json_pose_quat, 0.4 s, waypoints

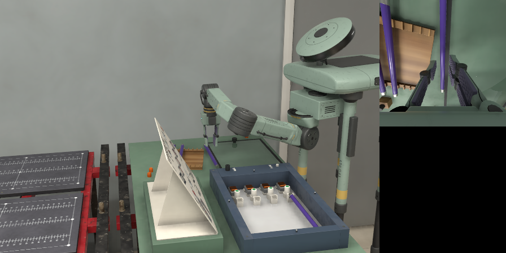R 518 -298 894, 0 0 -100, -97 25 0, 29. Base. Camera 1448 1579 1675, -38 -87 -32, -91 41 -2
{"arm": {"position": [0.518, -0.298, 0.894], "rotation": [0.000, 0.612, -0.791, -0.003], "gripper": 0.029}, "base": [0.000, 0.000, 0.000]}

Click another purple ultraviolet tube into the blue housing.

{"arm": {"position": [0.519, -0.300, 0.876], "rotation": [0.002, 0.612, -0.791, 0.002]}}
